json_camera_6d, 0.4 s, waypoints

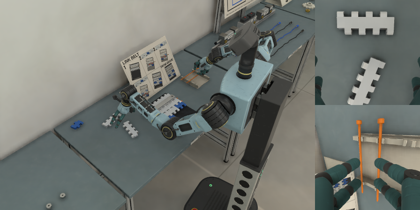R 280 -241 2122, -42 34 84, 59 80 -3, 20, tips 19 -18 131, 19 18 131, -19 18 131, -19 -18 131. L -199 70 1791, -23 61 76, 57 -55 61, 112, tips 19 79 123, 19 -79 123, -19 -79 123, -19 78 123. Base. Camera 1327, 0 -74 -67
{"right": {"position": [0.280, -0.241, 2.122], "rotation": [0.689, -0.485, 0.539, 0.593, 0.805, -0.033], "gripper": 0.020, "thumb": [0.019, -0.018, 0.131], "index": [0.019, 0.018, 0.131], "middle": [-0.019, 0.018, 0.131], "ring": [-0.019, -0.018, 0.131]}, "left": {"position": [-0.199, 0.070, 1.791], "rotation": [-0.791, -0.571, 0.217, 0.568, -0.554, 0.609], "gripper": 0.112, "thumb": [0.019, 0.079, 0.123], "index": [0.019, -0.079, 0.123], "middle": [-0.019, -0.079, 0.123], "ring": [-0.019, 0.078, 0.123]}, "base": [0.000, 0.000, 0.000]}

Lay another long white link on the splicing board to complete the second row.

{"right": {"position": [0.279, -0.241, 2.123], "rotation": [0.688, -0.486, 0.538, 0.593, 0.804, -0.033], "gripper": 0.020, "thumb": [0.019, -0.018, 0.131], "index": [0.019, 0.018, 0.130], "middle": [-0.019, 0.018, 0.132], "ring": [-0.019, -0.017, 0.131]}, "left": {"position": [-0.201, 0.070, 1.792], "rotation": [-0.792, -0.570, 0.219, 0.567, -0.554, 0.609], "gripper": 0.112, "thumb": [0.019, 0.079, 0.123], "index": [0.019, -0.079, 0.123], "middle": [-0.019, -0.079, 0.123], "ring": [-0.019, 0.079, 0.123]}, "base": [0.054, 0.000, 0.000]}
